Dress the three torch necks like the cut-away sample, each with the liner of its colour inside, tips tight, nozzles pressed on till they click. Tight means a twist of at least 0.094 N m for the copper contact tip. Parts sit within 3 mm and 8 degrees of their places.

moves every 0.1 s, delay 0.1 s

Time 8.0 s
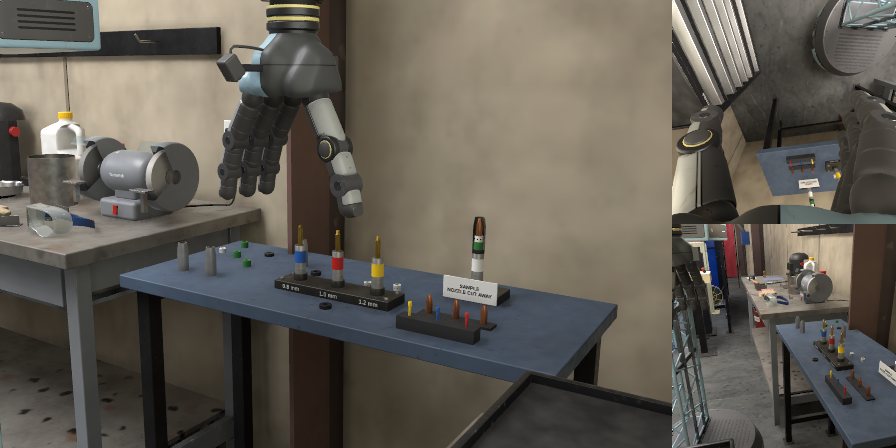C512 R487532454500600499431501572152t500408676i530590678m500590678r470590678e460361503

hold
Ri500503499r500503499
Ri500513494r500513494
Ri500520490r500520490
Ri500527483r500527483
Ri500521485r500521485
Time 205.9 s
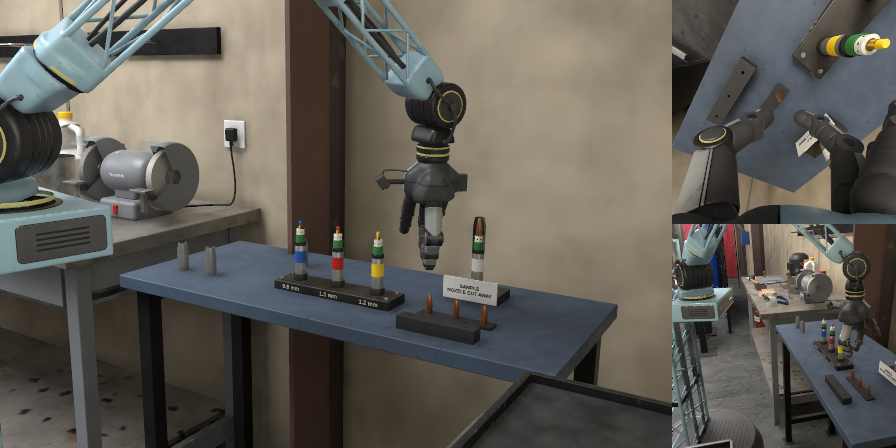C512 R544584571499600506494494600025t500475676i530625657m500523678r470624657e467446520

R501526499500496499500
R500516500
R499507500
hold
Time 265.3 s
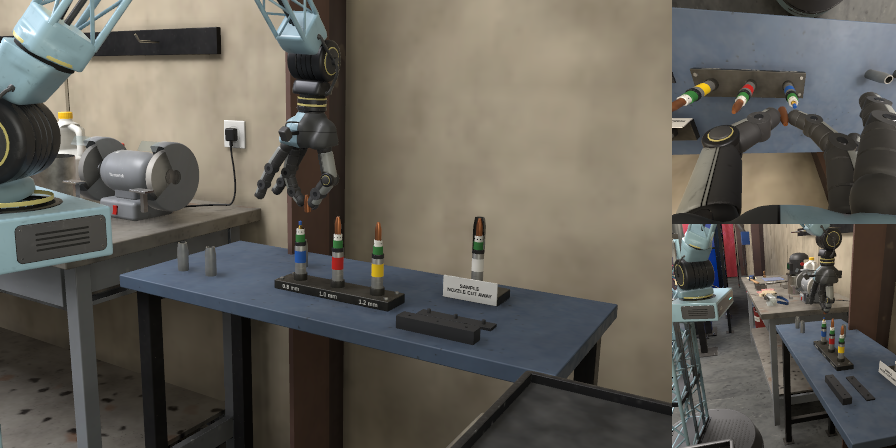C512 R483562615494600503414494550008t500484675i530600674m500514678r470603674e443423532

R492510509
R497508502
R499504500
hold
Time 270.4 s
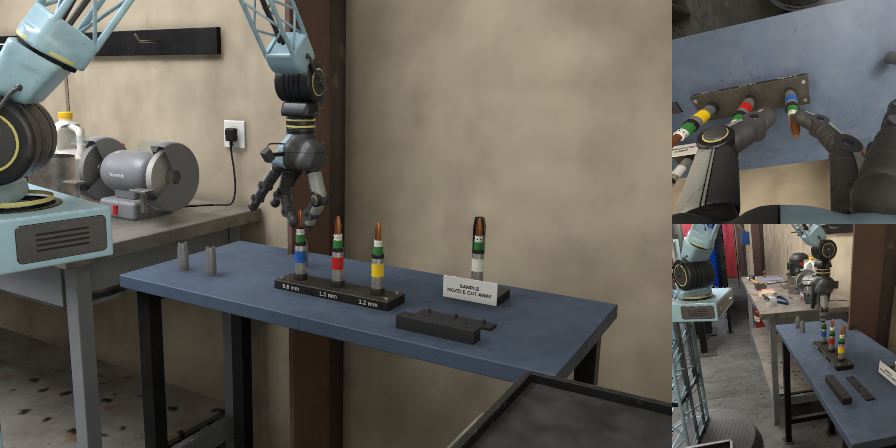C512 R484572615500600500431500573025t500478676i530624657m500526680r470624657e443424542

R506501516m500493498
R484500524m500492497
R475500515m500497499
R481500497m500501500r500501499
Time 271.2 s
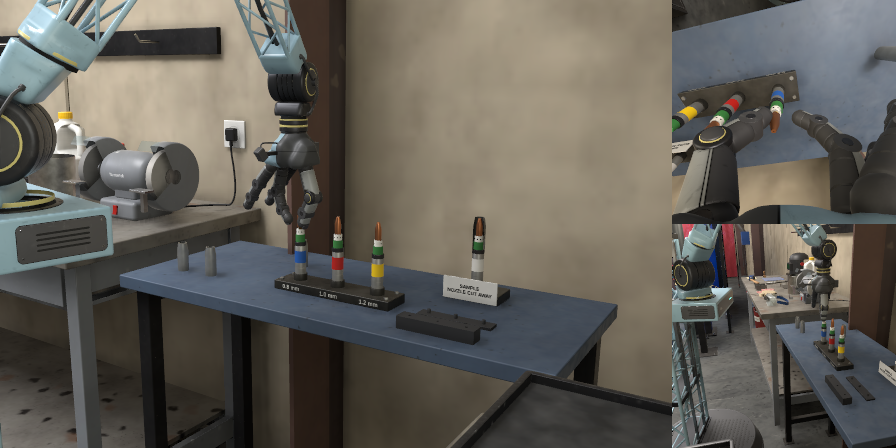C512 R476572617501600500432501573024t500473677i530624657m500521678r470625657e439421544

R524500485t500504499
R519500503t500501500
R517500513
R521500512m500495499
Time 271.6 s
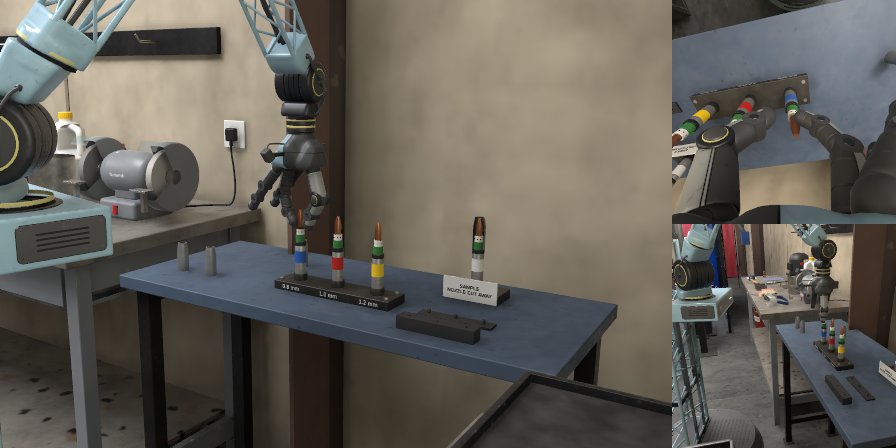C512 R483572614500600500431500573026t500477676i530625657m500526679r470625657e442423542

R506501516m500493499
R484500523m500492498
R475500515m500497500
R481500497m500501500
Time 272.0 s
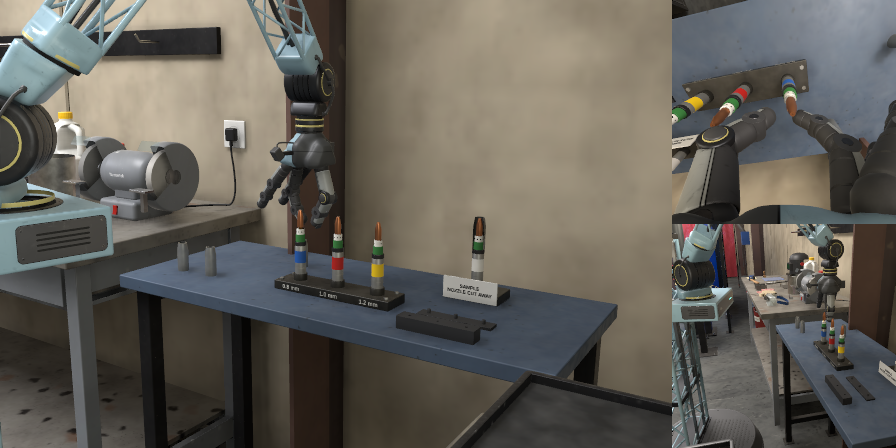C512 R482572621500600500431501573019t500477676i530625657m500520678r470625657e443424547

R483499488e491492493
R479500488m500501500
R494499484
R515500477t500506498
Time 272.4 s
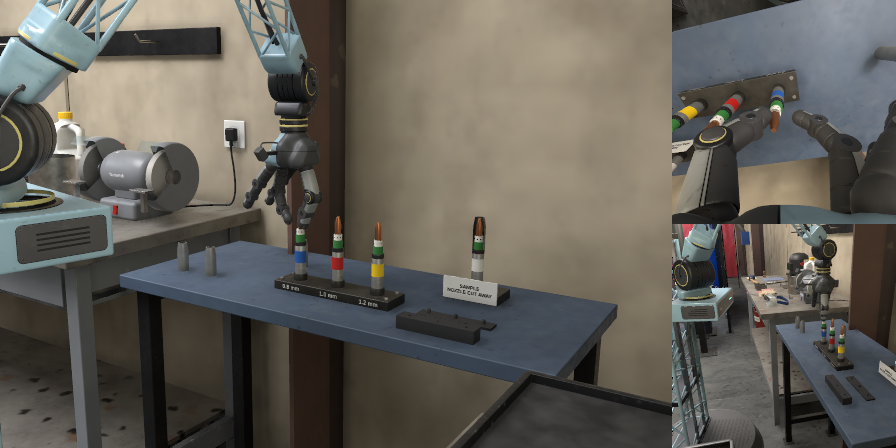C512 R477572617501600500431501573025t500473677i530625657m500521678r470625657e439421544

R524500485
R519500503t500501499
R518500513
R522500512t500499500
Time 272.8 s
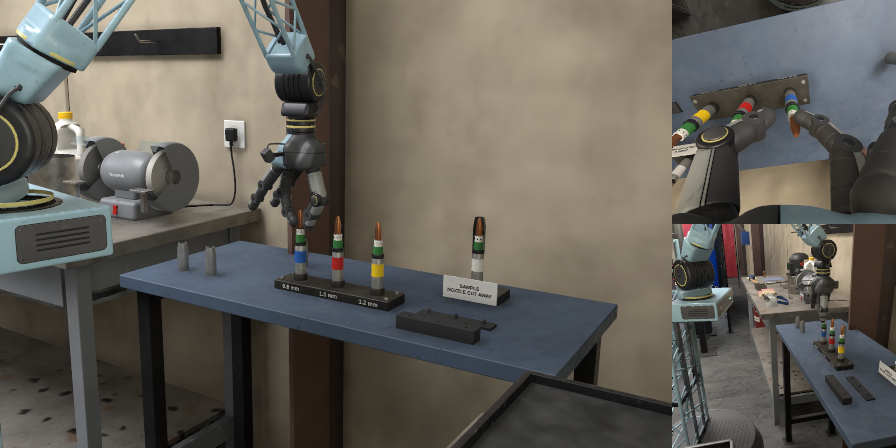C512 R483572614500600500431500573025t500478675i530625657m500526679r470625657e443424542

R506500516m500493498
R483500524m500492498
R474500516m500498499
R481500497
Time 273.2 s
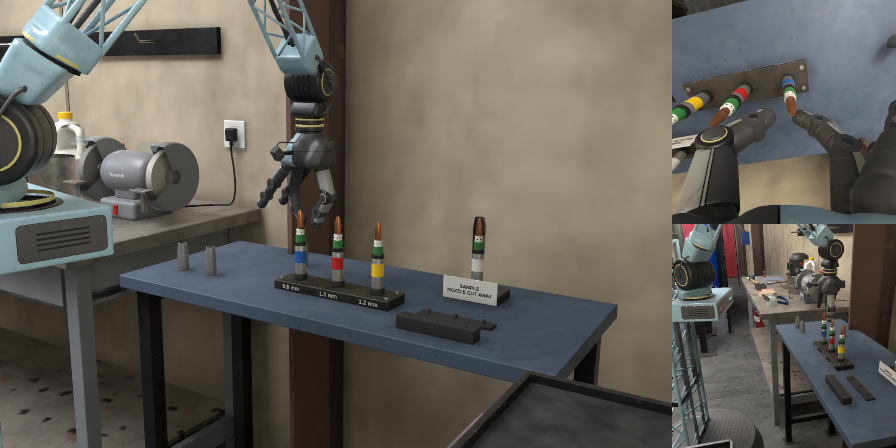C512 R482572621501600500431501573020t500477676i530625657m500520678r470625656e443424547

R484499487m500501500
R479500489t500502500
R491499493m500501501
R509500491t500506499
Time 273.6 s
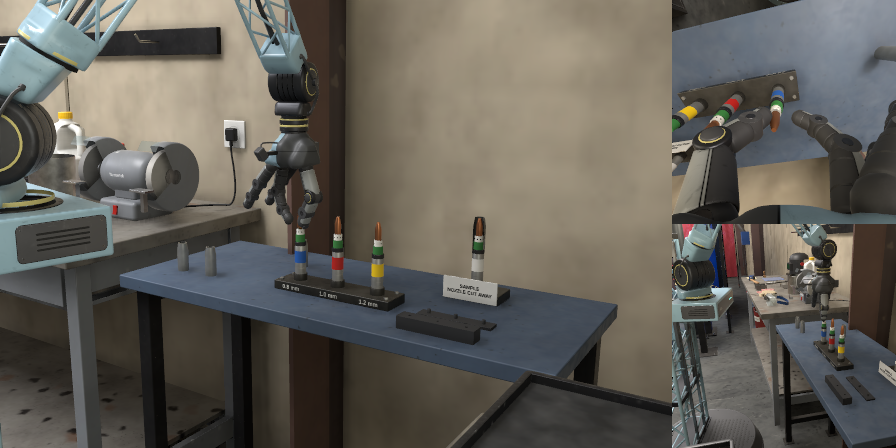C512 R477572617501600500432501573025t500472677i530625657m500520677r470625657e439421545

R515500492t500506498
Rt500503499
R500499501t500501500
Rt500499501
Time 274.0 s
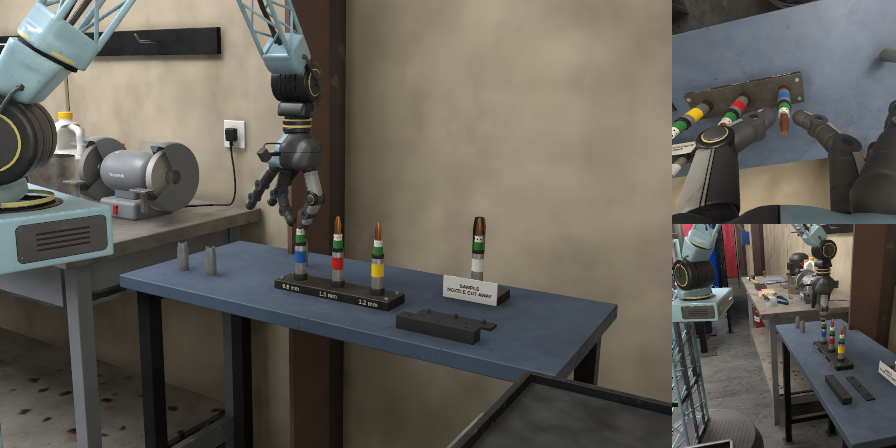C512 R480572615500600500432500573020t500478675i530625657m500521678r470625657e440422543

hold
Rt500499500
R500500499
R503500491
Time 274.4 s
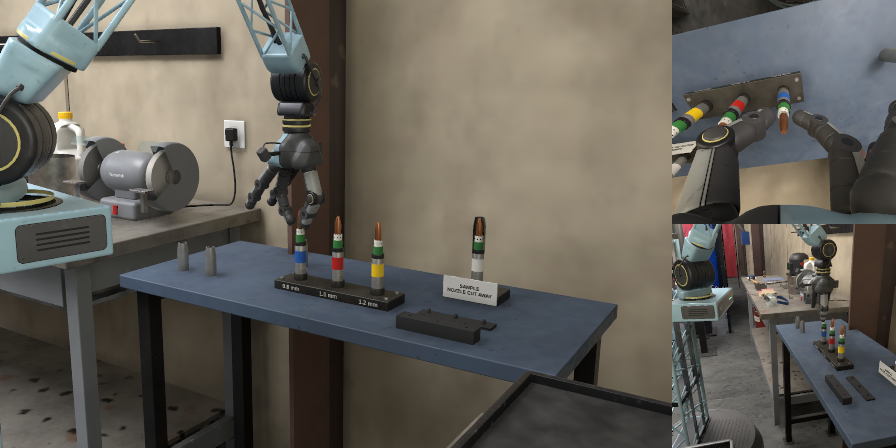C512 R480572615501600500432500573021t500477676i530625657m500521678r470625657e440422543

R506500485
R509500493
R511500507
R517500513m500498499
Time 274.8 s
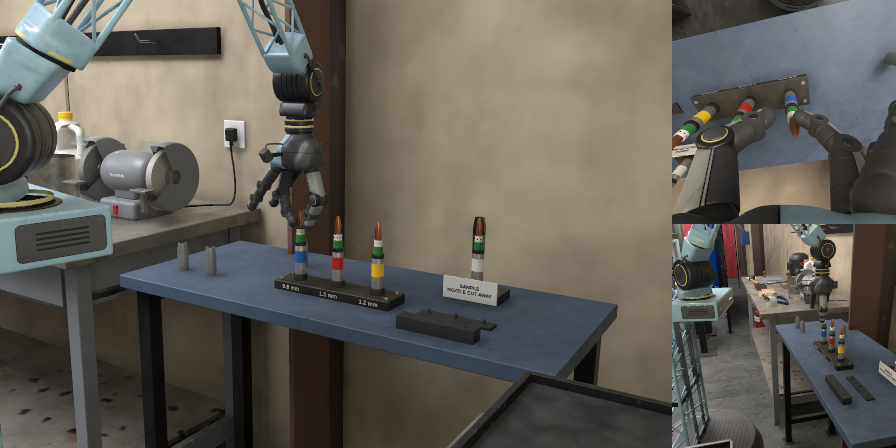C512 R482572612500600500431500573024t500477676i530625657m500524679r470625657e441422542

R521500512m500495498
R505500516m500492498
R484500523m500491498e500502514
R476500514m500497499e494497509
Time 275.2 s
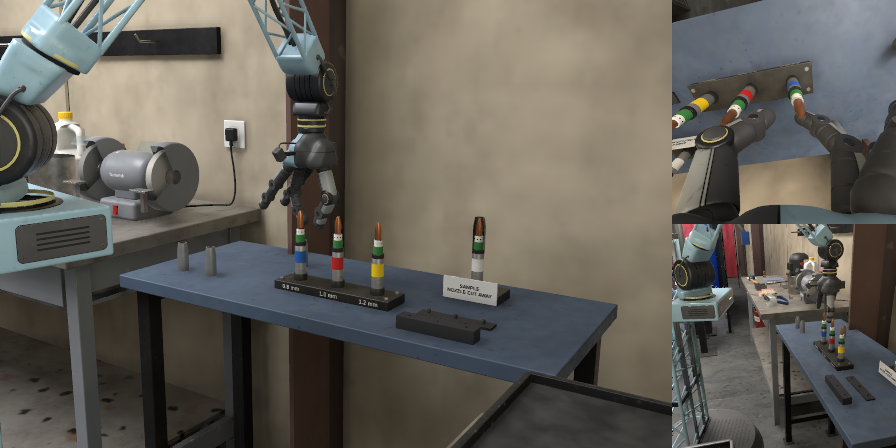C512 R486572618500600500432500573021t500477676i530625657m500521678r470625657e444425545

R481500496m500501500e491494499
R483500487500500500500
R479500489
R495499485t500504499
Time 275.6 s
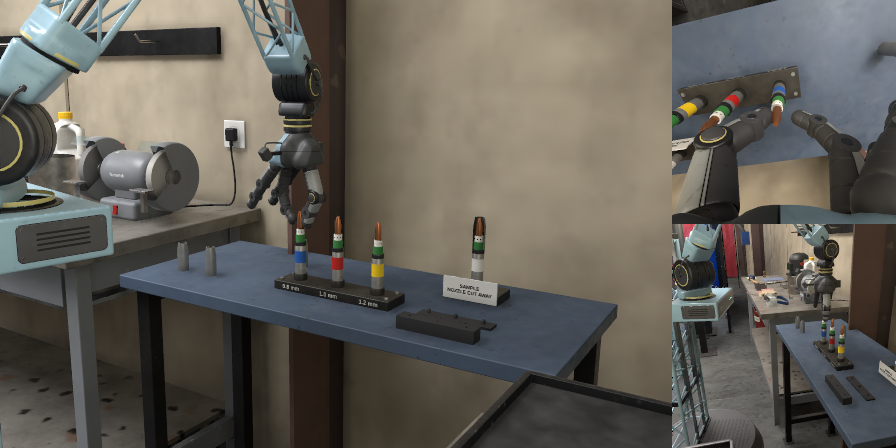C512 R477572617501600500431501573025t500472677i530625657m500520678r470625656e440422545

R516500477t500506498
R524500484t500504499
R518500503t500501500
R517500513
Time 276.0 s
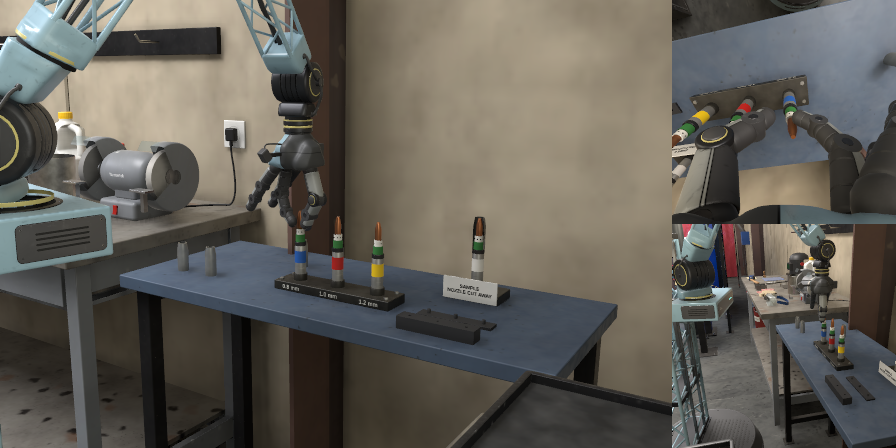C512 R482572612500600500431500573023t500477676i530625657m500523678r470625656e442423542

R522500512m500496499
R506500516m500493498
R484499523m500492498
R475500515m500497500
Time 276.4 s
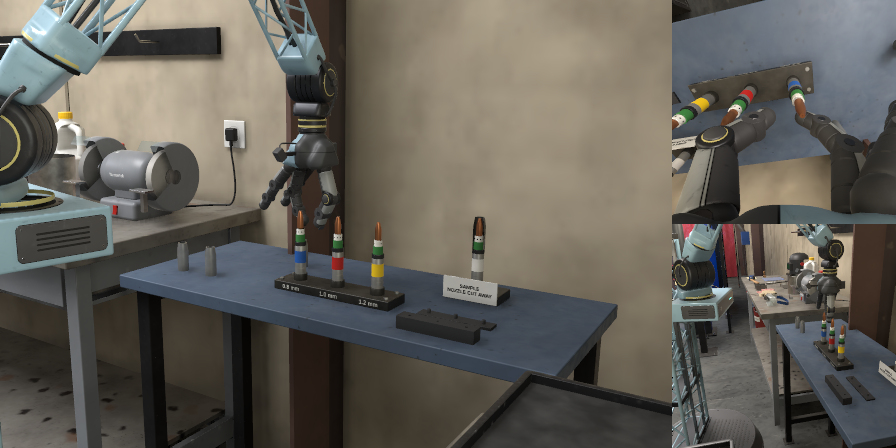C512 R486572618500600500431500573021t500477676i530625657m500521678r470625656e444425545

R481500497m500500501
R483500487m500501500
R479500488m500501500
R494499485
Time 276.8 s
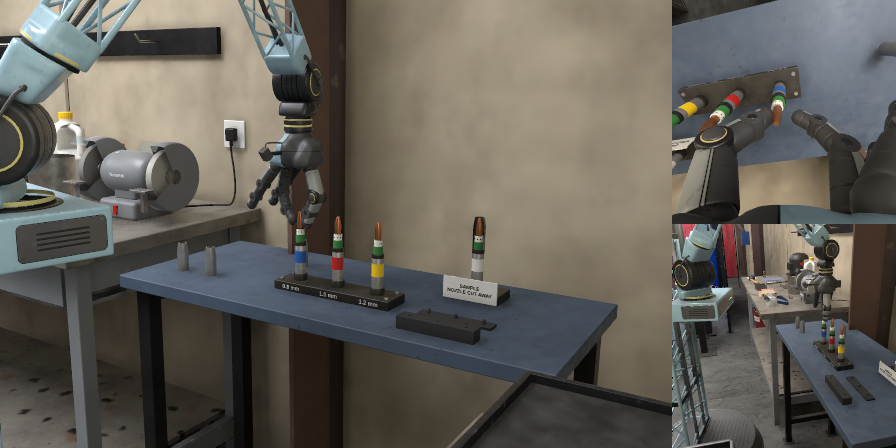C512 R479572617501600500431501573024t500473677i530625657m500520678r470625656e439422545

R516499478t500505498
R524500485t500503499
R518500503t500501500
R517500513
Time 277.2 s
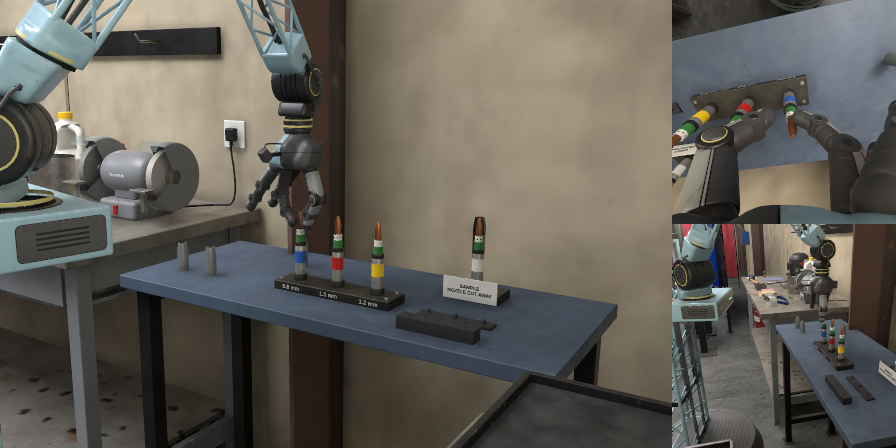C512 R482572611500600500431500573023t500477676i530625657m500523679r470625656e441422542

R522500513m500496499e514511503
R506501516m500493498
R484500523m500492498
R475499515m500498499
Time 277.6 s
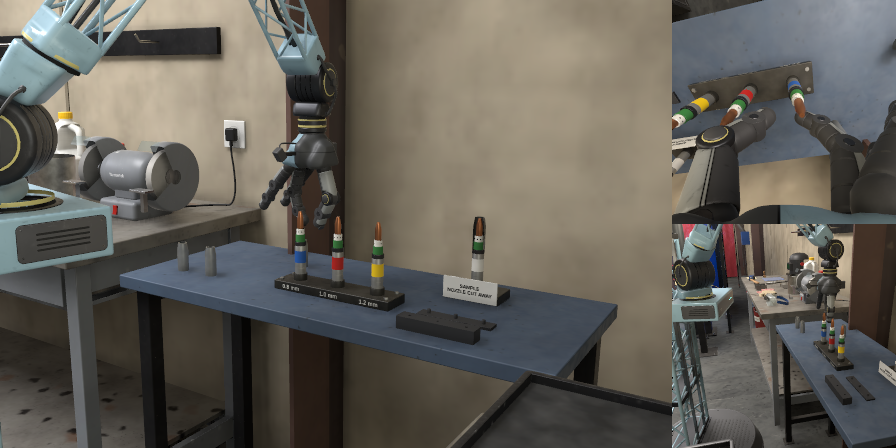C512 R486572618500600500431500573021t500477676i530625657m500521678r470625656e444425545

R481499497
R483500487
R479500488
R494499485m500501501
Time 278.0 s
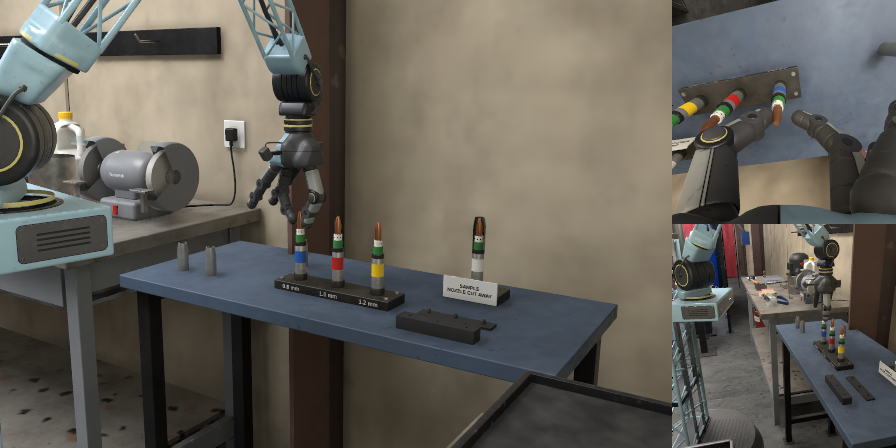C512 R479572617501600500431501573024t500473677i530625657m500520677r470625656e440422545

R516500477t500505498
R524500485
R519500503t500501500
R517500514
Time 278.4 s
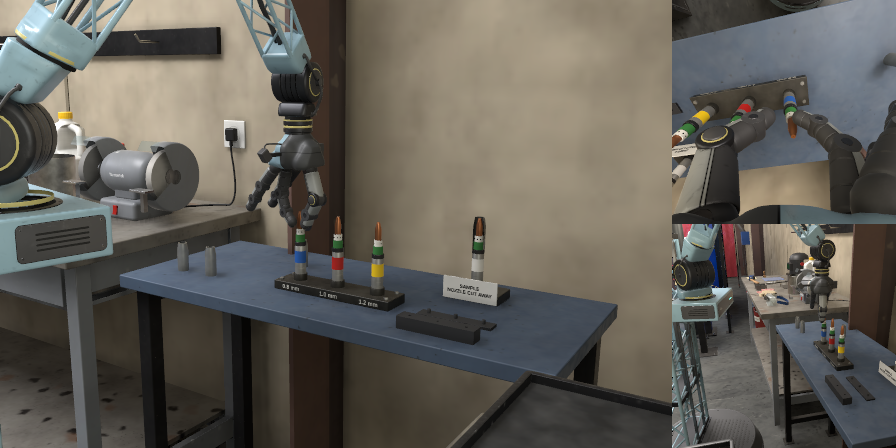C512 R482572612500600500431500573023t500477676i530625657m500523679r470625656e441423542

R521500512
R506500516m500493498
R484499523m500492497
R475500515m500497499
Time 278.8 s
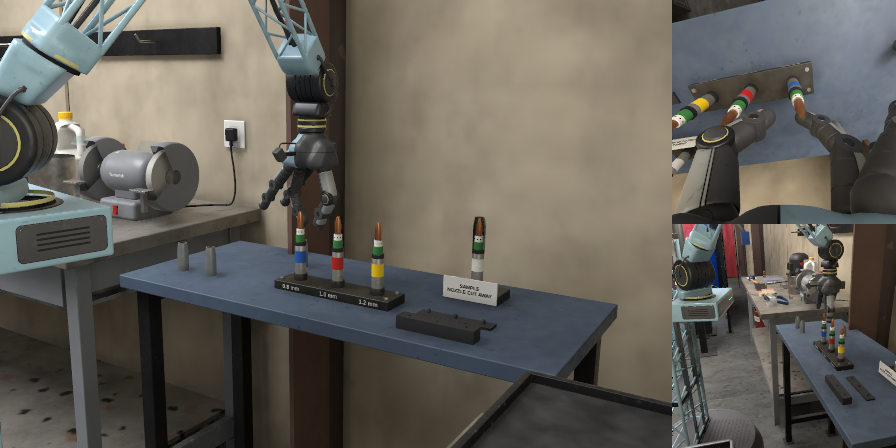C512 R485572619500600500431500573020t500477676i530625657m500520678r470625656e444425546

R481500497m500501500
R483500487m500501501
R479500488t500502499
R494500485e496496489
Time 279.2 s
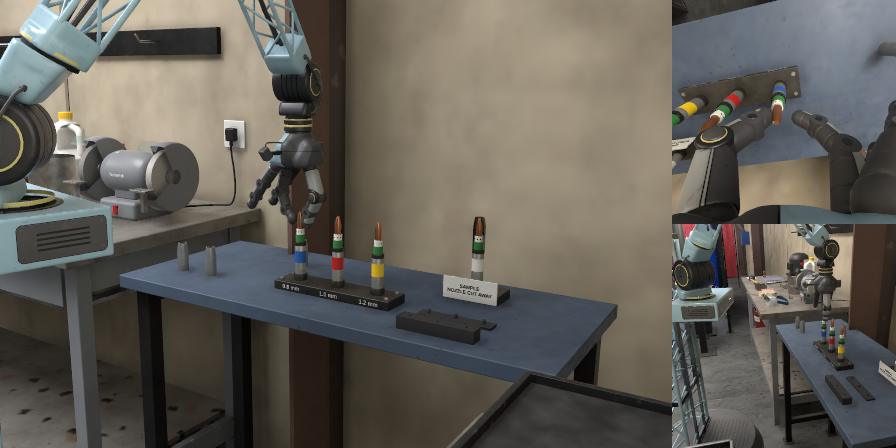C512 R477572617501600500431501573025t500473677i530625657m500521678r470625656e439422545

R516499478t500505498e504500483
R524500485e510505488
R519500503t500501500
R517500513
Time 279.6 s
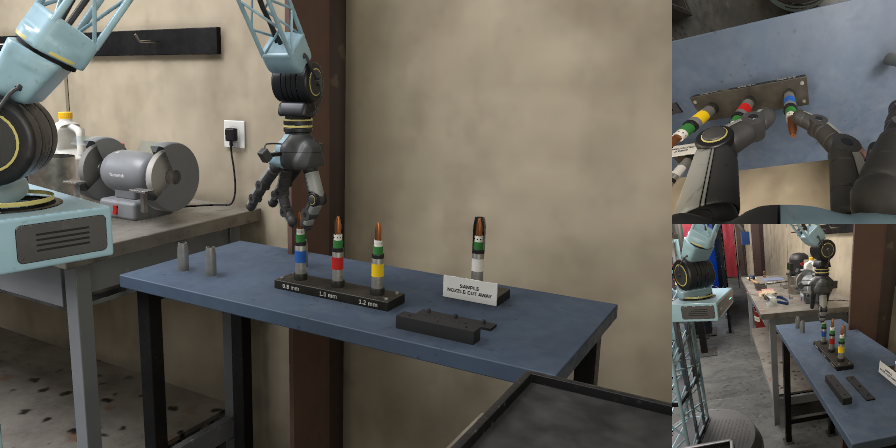C512 R482572612500600500431500573023t500477675i530625657m500523679r470625656e442423541

R521500510
R504500506m500493497
R481500506t500502500m500494498
R477499506t500505500
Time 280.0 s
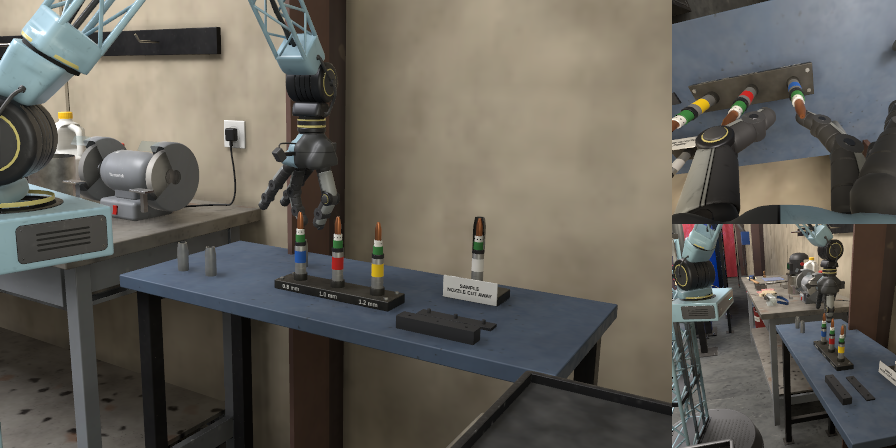C512 R486572616500600500431500573022t500477676i530625657m500522678r470625656e443424543

R488499502
R500500500t500505500m500501500
Rt500502499i500499501m500495499r500499501
Rt500509496i500494505m500484494r500494505
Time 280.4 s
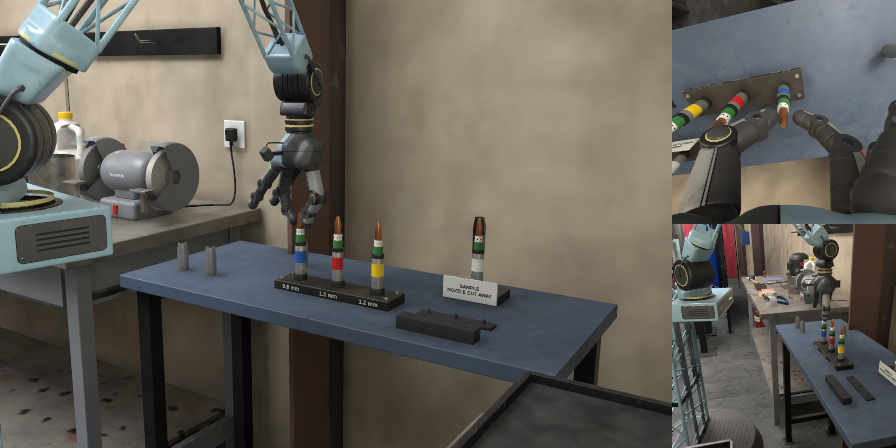C512 R482572617501600500432501573017t500482676i530625657m500522678r470625656e442423544

Rt500517492i500493506m500472488r500493506
Rt500522489i500492506m500470484r500492506
Ri500492506r500492506
Rt500523489i500492506m500471485r500492506
